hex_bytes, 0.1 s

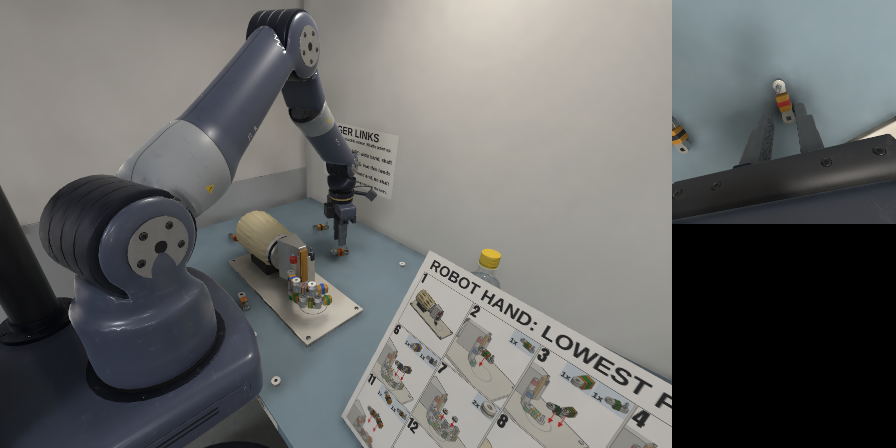R 24 443 771, 1 100 1, 35 0 -94, 26. Base. Camera 500, 1 46 89, 100 -3 0

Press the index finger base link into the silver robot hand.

8027FB804800800800C25800800800
